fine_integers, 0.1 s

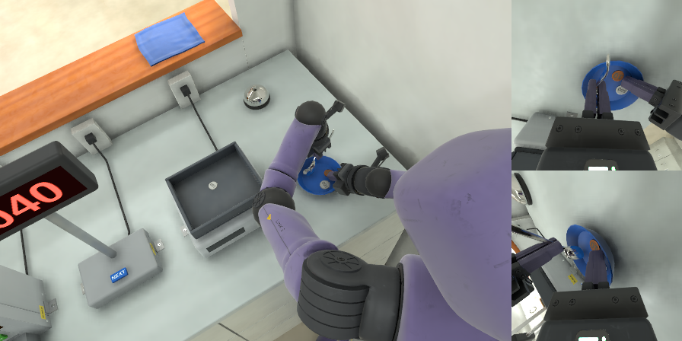R 396 217 20, 38 61 -70, -25 -66 -71, 0. L 434 265 55, 12 -5 -99, -56 -83 -3, 2. Camera -67 166 827, 46 27 -85, 27 -95 -15
39595,21727,1961,-23158,4909,-3457,0,43431,26519,5541,29849,-9158,2023,185

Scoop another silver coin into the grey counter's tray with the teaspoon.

39559,21699,1812,-23181,4924,-3452,0,43220,26786,5732,29750,-9133,2845,0
